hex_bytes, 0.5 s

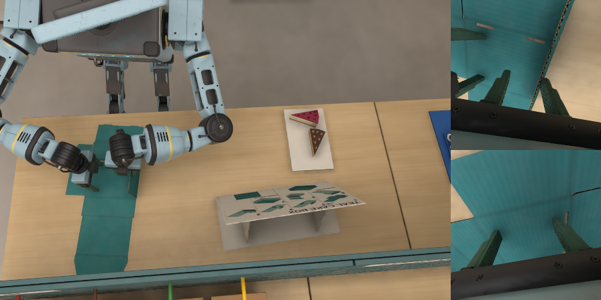R -397 1334 424, 21 98 -1, 3 0 100, 85. L -287 1279 430, -14 99 -1, 99 14 -3, 51. Base. Camera 2090, 5 93 37, 100 -5 0

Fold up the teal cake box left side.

8008008008008008003A37F680B82980081D7FAAEC800800800
